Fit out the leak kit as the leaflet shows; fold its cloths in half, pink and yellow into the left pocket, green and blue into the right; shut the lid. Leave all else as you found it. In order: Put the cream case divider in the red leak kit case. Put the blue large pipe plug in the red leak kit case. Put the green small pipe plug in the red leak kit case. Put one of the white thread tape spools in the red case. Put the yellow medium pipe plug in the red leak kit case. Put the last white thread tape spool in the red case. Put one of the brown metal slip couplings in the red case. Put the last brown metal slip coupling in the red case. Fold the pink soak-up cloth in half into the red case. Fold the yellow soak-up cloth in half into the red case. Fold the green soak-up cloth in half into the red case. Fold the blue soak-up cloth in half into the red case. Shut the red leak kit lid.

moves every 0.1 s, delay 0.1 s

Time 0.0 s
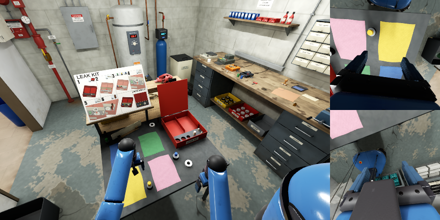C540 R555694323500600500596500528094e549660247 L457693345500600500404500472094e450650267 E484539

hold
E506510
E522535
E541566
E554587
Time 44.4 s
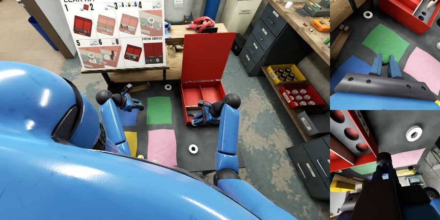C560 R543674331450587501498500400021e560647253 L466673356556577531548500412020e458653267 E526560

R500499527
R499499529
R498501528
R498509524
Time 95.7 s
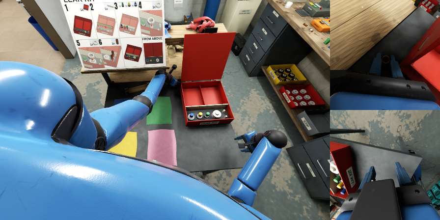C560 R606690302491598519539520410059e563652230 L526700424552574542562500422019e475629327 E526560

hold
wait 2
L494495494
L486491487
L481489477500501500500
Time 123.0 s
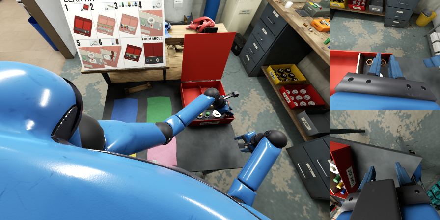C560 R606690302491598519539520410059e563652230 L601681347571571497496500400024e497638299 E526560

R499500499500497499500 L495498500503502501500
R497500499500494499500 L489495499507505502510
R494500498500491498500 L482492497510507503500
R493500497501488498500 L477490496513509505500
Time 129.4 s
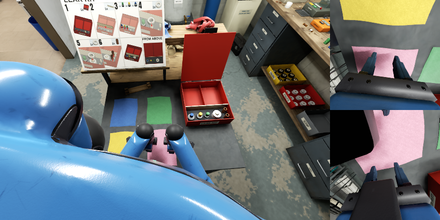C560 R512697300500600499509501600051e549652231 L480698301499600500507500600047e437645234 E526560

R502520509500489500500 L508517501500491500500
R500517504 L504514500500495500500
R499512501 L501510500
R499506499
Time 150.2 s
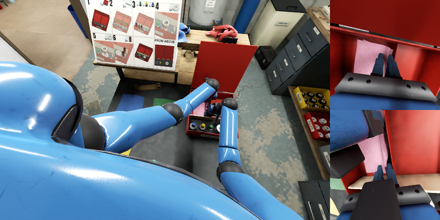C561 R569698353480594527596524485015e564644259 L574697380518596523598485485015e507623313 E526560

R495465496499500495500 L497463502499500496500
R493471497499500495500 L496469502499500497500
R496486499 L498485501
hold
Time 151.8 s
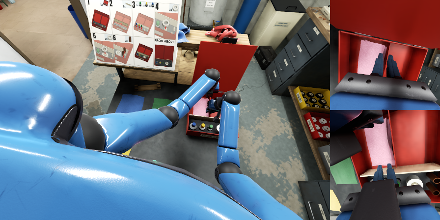C561 R567683350488596526598516486015e561645257 L572682380524595521597479486015e502628311 E526560

R483484474500495495535 L477485479499495498535
R482489473500493494500 L474490477499493499500
R481494473500491493500 L471495475498492499500
R480497474499490492500 L468499475497490500500
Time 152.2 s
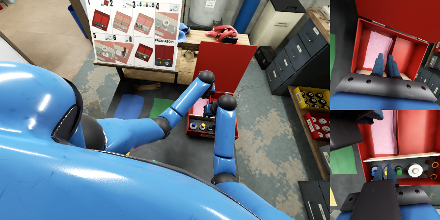C560 R560676339494596526599508494016e558648249 L563676371525594522597476494015e494638303 E526560

R479498475498489491500 L465501475497489500500
R479499476498488491500 L463501475497488500500
R478500477498487491500 L463501475496488500500
R478501479498487493500 L463501475496487500500
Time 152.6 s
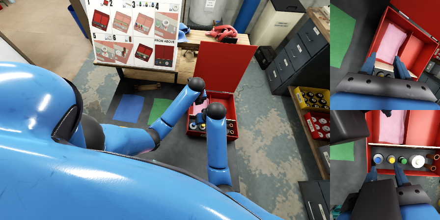C560 R551676327503597524599495511050e554651240 L548676360522595522596475511050e483646293 E526560

R479501479497487494500 L463502474496487500500
R480502479496487495500 L463504474495487500500
R480504481496487497500 L464506475495487500500
R479509482496487498500 L465509476494488501500
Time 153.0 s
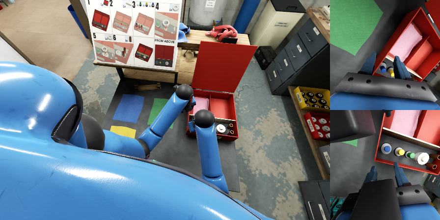C560 R542676318508597522594485531050e552652234 L532676349519596521592476530050e472651282 E526560

R479512484495488497500 L467513477493488502500
R480514485495488497500 L468515478493488503500
R481516486495489497500 L470515480494489503500
R482517488494490499500 L472515481494490502500
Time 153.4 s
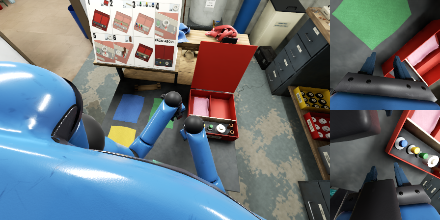C560 R533681311509598517586484549050e551653231 L517682339513598514585481549050e463653272 E526560

R484516490493491500500 L475515482494491502500
R487514491494493501500 L479514485495492503500
R489512493494494502500 L484513488496494503500
R494507496 L491508494
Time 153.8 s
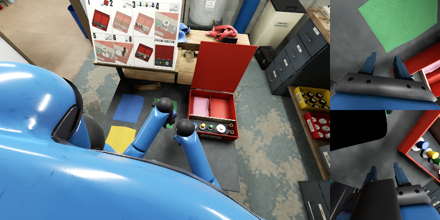C560 R526688306508599509578488561050e551653230 L506688331508599508578489562050e457653265 E526560

R498502499 L497502499
hold
L500500499
hold
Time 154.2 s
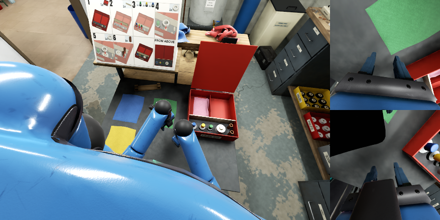C560 R524690305507600506576491564050e550652231 L503690330507600506576491564050e455653263 E526560

B500501507
B500504518
B499507530
B498510541
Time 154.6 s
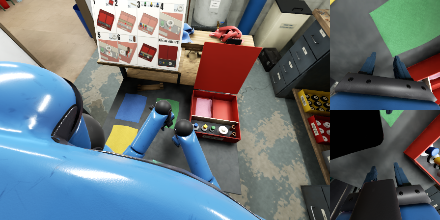C560 R524690305506600506576491564050e550652230 L503690330506600506576491564050e455653263 E526560

B498512552
B498514561
B498515568
L500500500500499500500 B497516572
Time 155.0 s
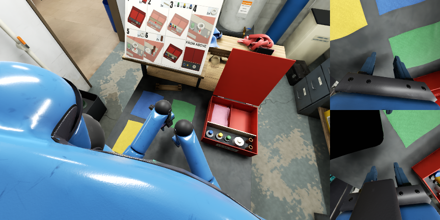C560 R524690305507600506576491564050e551652229 L503690329507600506576491564050e457653264 E526560

B497517575
B497517575
B497516573
B497515568
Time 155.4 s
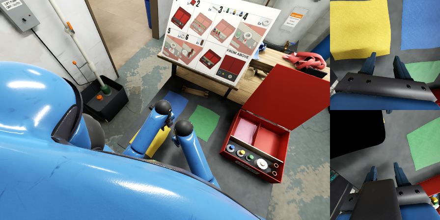C561 R524690305507600506576491564050e551652229 L503690329507600506576491565050e457653264 E526560

B498514563
B498512554
B498510544
B499508533
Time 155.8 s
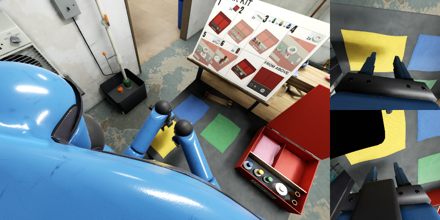C561 R524690305507600505576491564050e551652230 L503690329507600506576491565050e457653263 E526560

B500505521
B500502509
hold
hold
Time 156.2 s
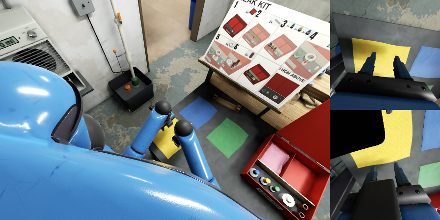C561 R524690305507600506576491564050e551652231 L503690329507600506576491565050e456653263 E526560

hold
hold
hold
R497512500498499503500 L499512497498499503500
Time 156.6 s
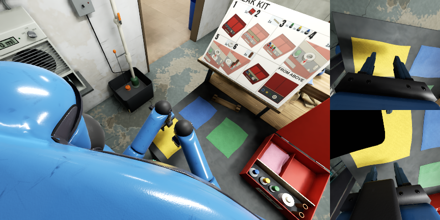C560 R524690305507600506576491564050e550652231 L503690330507600506576491565050e455653263 E526560

R496524500495498505500 L500523494495498505500
R497528501496498504500 L501527494496498504500
R496527502498499503500 L501526496498499503500
R497524501 L500524497
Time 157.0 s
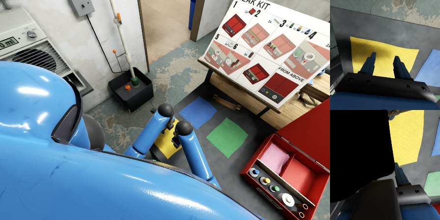C560 R522700305501600501575499566050e550652231 L503700327501600501575499567050e455653263 E526560

R498518501 L500519499
R499510500 L499510500
L500503500
hold
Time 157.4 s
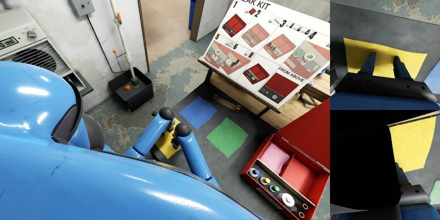C560 R522707305500600500575500566050e551652231 L503707327500600501575500567050e455653263 E526560

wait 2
R500501500 L500501500
R500502500 L500502500
R500503500 L500502500
L500503500
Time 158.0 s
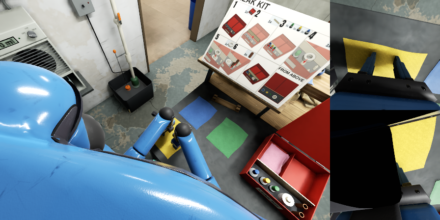C560 R522707306500600500575500566050e551652231 L503707327500600501575499567050e455653263 E526560

hold
R501503500500500500493 L500503500499500500492
L500502500
R500502500
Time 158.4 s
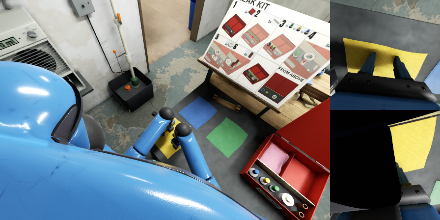C560 R522707306500600500575500566050e551652232 L503707327500600500575500566050e456653264 E526560

R500502500500500500504
L500503500500500500500
R501503500
R501503500500500500492 L499502500500500500493
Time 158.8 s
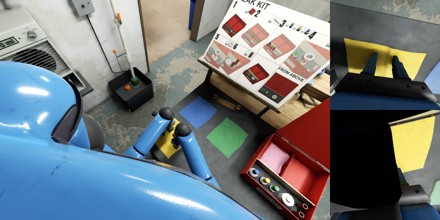C560 R522707306500600500575500566043e550652232 L503707327500600501575500567042e456653264 E526560

R501502500
L500503500
hold
R500503500500500500493 L500502500500500500492
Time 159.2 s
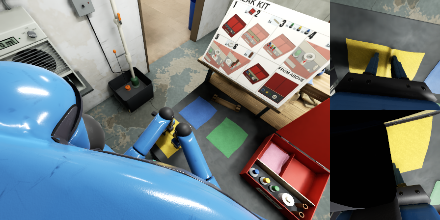C560 R522707306500600500575500566035e550652232 L503707327500600501575500567036e455653263 E526560

hold
hold
L500503500
R500502500500500500492 L500503500500500500493
hold
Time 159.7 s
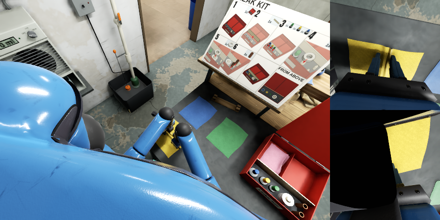C560 R522707306500600500575500566023e551652232 L503707327500600501575499567023e455653264 E526560

R501503500
hold
R501503500500500500493 L500502500500500500492
hold
hold
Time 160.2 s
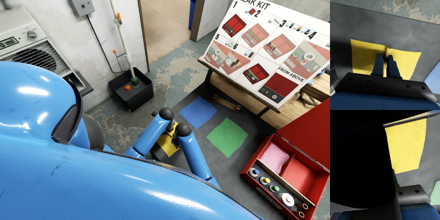C560 R522707306500600500575500566015e551652232 L503707327500600501575499566015e455653263 E526560

L500503501
R500500501 L500500501
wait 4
R500500500500500500494 L500500500500500500495
R500501500 L500501500
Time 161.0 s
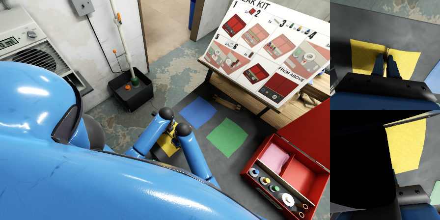C560 R522707306500600500575500566015e550652232 L503707327500600501575499566014e455653263 E526560

R500502500 L500502500500500500495
L500502500500500500497
hold
hold
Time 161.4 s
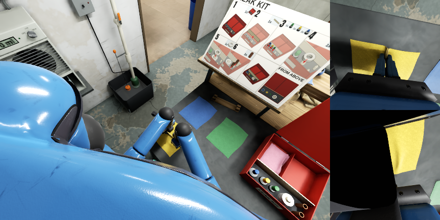C560 R522707306500600500575500566008e550652232 L503707327500600501575499566009e455653263 E526560

hold
L500502500500500500505
hold
hold
hold
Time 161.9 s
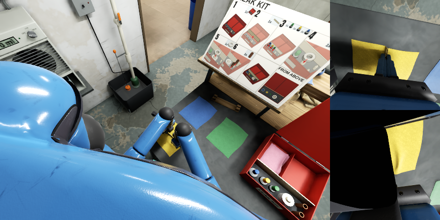C560 R522707306500600500575500566008e550652232 L503707327500600501575499566004e455653263 E526560

hold
L500502499500500500495
hold
hold
hold
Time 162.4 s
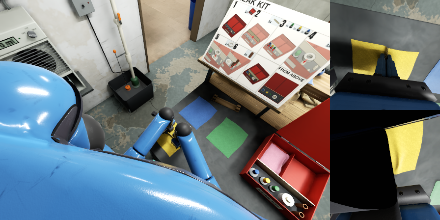C560 R522707306500600500575500566008e550652232 L503707327500600501575499566003e455653263 E526560

hold
hold
hold
hold
L500501500
L500502500
hold
hold
hold
hold
L500501500
hold
L500502500
hold
hold
hold
hold
hold
hold
L500501500
hold
L500502500
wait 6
L500501500
hold
L500502500
hold
hold
hold
hold
hold
L500501500
hold
L500502500
hold
hold
hold
hold
L500501500
hold
L500502500
hold
hold
hold
hold
L500501500
R501501500 L500500500
hold
R500501500500500500495
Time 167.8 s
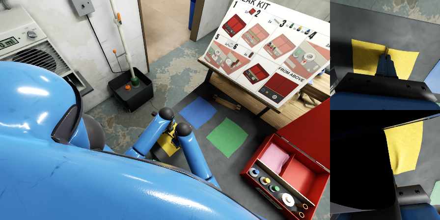C560 R522707306500600500575500566008e550652232 L503707327500600501575499566003e455653263 E526560

hold
hold
hold
hold
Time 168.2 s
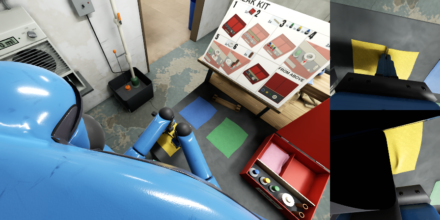C560 R522707306500600500575500566003e550652232 L503707327500600501575499566003e455653263 E526560

hold
R501494500 L500493500
R502487500 L502485500
R503482500501500499500 L503481500500501499500
R504480500501500498500 L503480500501501499500
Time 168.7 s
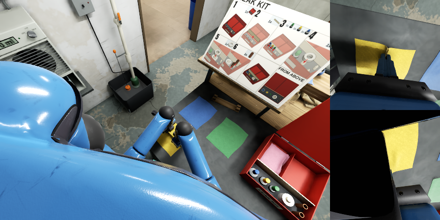C560 R522703306500600500575500566003e550652231 L504703327501600501575499566003e455653263 E526560

R505478500502501498500 L504478501502500498500
R506476501504501497500 L506477503503501498500
R508475503506501496500 L509475505505502497500
R510474505507502496500 L512473508507502496500
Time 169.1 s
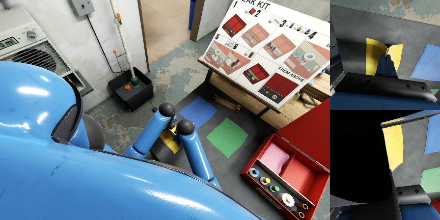C560 R525693306503600506576494565003e551652231 L506693328504600505576494565003e456653264 E526560

R512472507508502496500 L514472509508502495500
R513470509508502497500 L515471510508502495500
R514471510508502497500 L515471511508502495500
R514472511507502497500 L516472512509501496500
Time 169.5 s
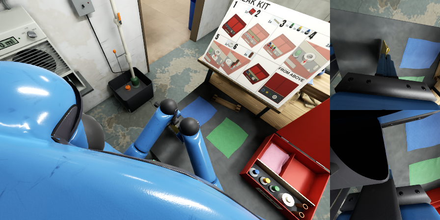C560 R530680310508598517577483561003e551653231 L512680332511598516577481561003e457653266 E526560

R514474511507501498500 L516474513509501496500
R514476512507501499500 L516476514508501496500
R514477512507501499500 L516477514508501496500
R513479512506501499500 L515480512508500497500
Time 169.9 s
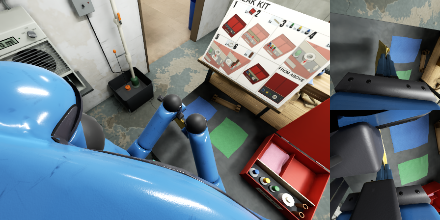C560 R536669315511595528578474558003e551652232 L519669338517594528576469557003e461653270 E526560

R508488507504500499500 L509488507505500498500
L503496502
hold
R499500500
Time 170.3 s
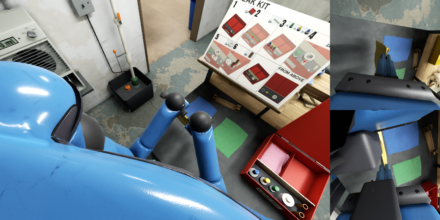C560 R539664317512594532578471556003e551652234 L523664340520592534575464555003e464653272 E526560

hold
hold
hold
hold
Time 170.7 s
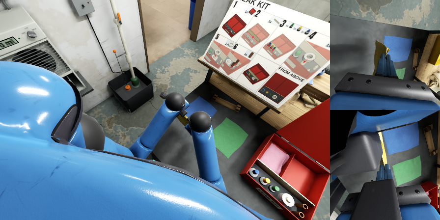C560 R539665317512594532577471556003e551652234 L523664340520592534575464555003e464653272 E526560

hold
hold
hold
hold
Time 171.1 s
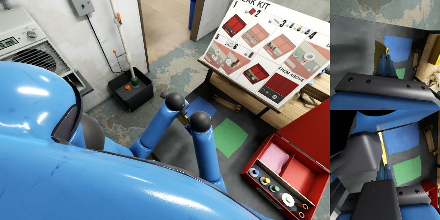C560 R539664317512594532577471556003e551652234 L523665340520592534575464555003e464653272 E526560

hold
hold
hold
B500500499
B500498492
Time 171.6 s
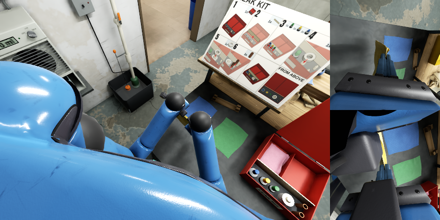C560 R539665317512594532578471556003e551652234 L523665340520592534575464555003e464653272 E526560

B500495480
L501499500 B500492467
B501490456
B501488447
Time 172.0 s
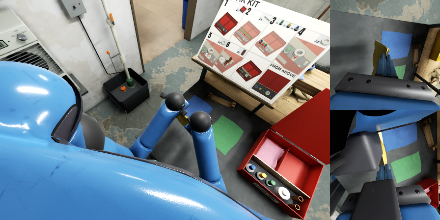C561 R539664317512594532577471556003e552652234 L523664340520592534575464555003e465653272 E526560

B500486439
B500484432
B500483427
B500483425
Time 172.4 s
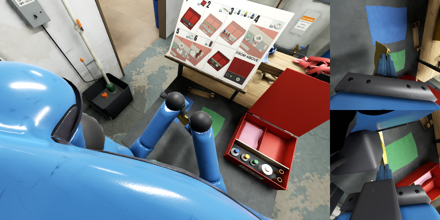C561 R539665317512594532577471556003e551652234 L523664340520592534575464555003e464653272 E526560

B500483425
B500483428
B500484433
B500486439
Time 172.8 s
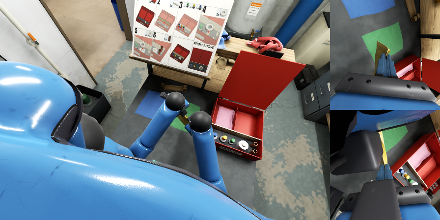C561 R539665317512594532577471556003e550652234 L523664340520592534575464555003e463653272 E526560

B500488447
B500490457
B500493468
B500496481
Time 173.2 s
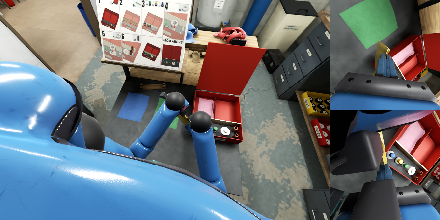C560 R539665318512594532577471556003e550652234 L523664340520592534575464555003e463653273 E526560

B500499493
hold
hold
hold
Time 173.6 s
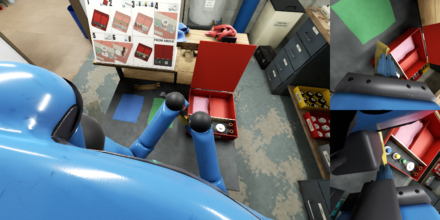C560 R539665317512594532577471556003e551652234 L523664340520592534575464555003e464653273 E526560

hold
hold
hold
hold
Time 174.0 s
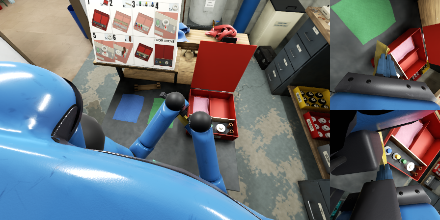C560 R539665317512594532577471556003e551652234 L523664340520592534575464555003e464653273 E526560

hold
hold
R501500500500501500500 L502500501500501500500
R506499503500505503500 L510499507501505501500
